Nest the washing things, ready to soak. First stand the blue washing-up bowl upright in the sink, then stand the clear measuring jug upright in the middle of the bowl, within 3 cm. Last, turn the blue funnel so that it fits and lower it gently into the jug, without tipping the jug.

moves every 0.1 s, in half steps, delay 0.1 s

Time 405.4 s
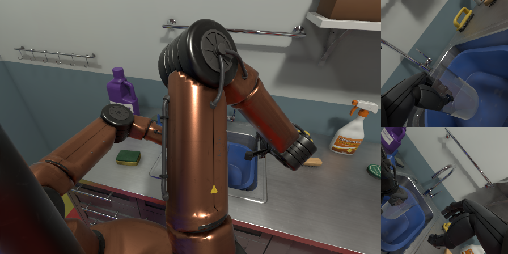C536 R558608376502594534505466594049t513508604i517570605m504570605r490570602e504523327 L532663411511597521456524413000t513466604i517455605m504459605r490456602e445590376

L506566498
L502554498
L498540500
L500526498
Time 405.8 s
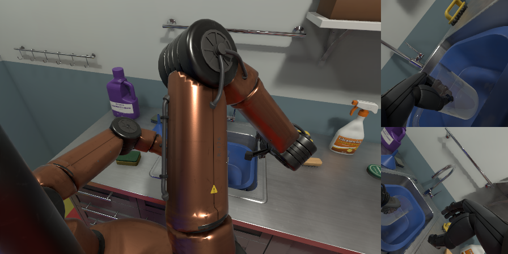C536 R558608376502594534505466594049t513508604i517570605m504570605r490570602e504523327 L532676411511597521456524413000t513466604i517455605m504459605r490456602e448599374

L500516498
L498510500
hold
hold
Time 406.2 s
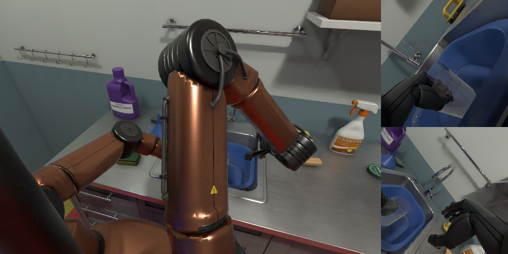C536 R558608376502594534505466594049t513508604i517570605m504570605r490570602e504523327 L533677411511597522456525414000t513466604i517455605m504459605r490457601e448600374

Lt498468481i499522488
hold
L498506500t499475487i499517491m500509495
Lt499491497i500506498m500503499r500501500
Lt500501500i499499500m500499500r500499500
Lt499503500i499497500m499497500r500497500
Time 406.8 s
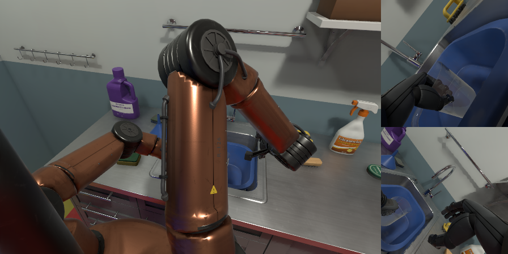C536 R558608376502594534505466594049t513508604i517570605m504570605r490570602e504523327 L532677411511597522456525414000t514467604i518454605m505458605r489456602e448600374

Lt499505500i500495500m500495500r500496500
Lt499517500i500484500m499481500r500487500
Lt499522500i500479500m499478500r500482501
Lt499516500i500485500m499484500
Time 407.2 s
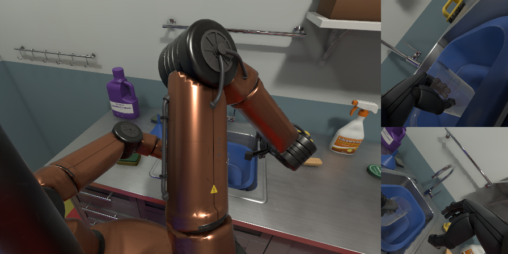C536 R558608376502594534505466594049t513508604i517570605m504570605r490570602e504523327 L532678411511597522456524414028t513481605i517440605m504442606r489444602e448601374

Lt500507500m499492500r500489500
Lr500494500
hold
hold
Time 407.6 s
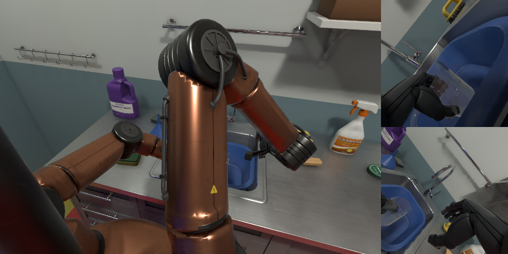C536 R558608376502594534505466594049t513508604i517570605m504570605r490570602e504523327 L532678411511597522456524414042t513488604i517433605m503434605r489433602e448601374

L500496500
L500488500
L500474500
L500454500e490472508
L498434500e482458510
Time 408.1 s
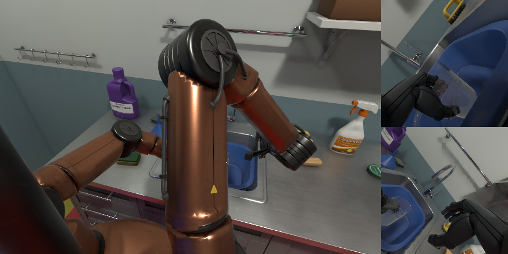C536 R558608376502594534505466594049t513508604i517570605m504570605r490570602e504523327 L532674411511597522456525414042t513488605i517433605m503434605r489433602e447597375

L488420500498500502500e474444512
L476414502496498502500e466436512
Re502498502 L462412500496496502500e454434511
L448410503494496502500
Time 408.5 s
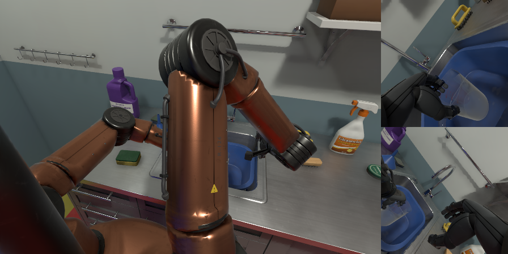C536 R558608376502594534505466594049t513508604i517570605m504570605r490570602e504522327 L529657411510597520457523413042t513488605i517433605m503434605r489433602e440584378

L440412503494494502500
L436412507494494502500
L432422517492494502500
L430432529492494502500
